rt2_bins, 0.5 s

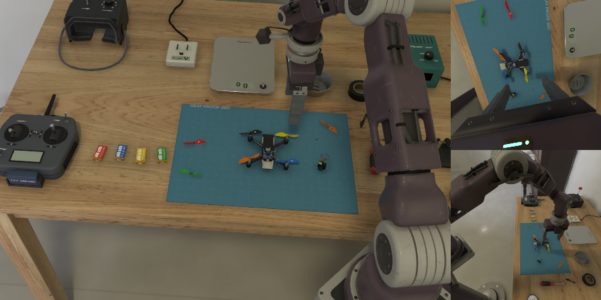R 533 -256 136, 1 0 -100, 75 -66 1, 79. Camera 39 400 952, 47 -43 -77, -66 -75 2

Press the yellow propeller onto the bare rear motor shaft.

0 128 128 153 127 129 128 0
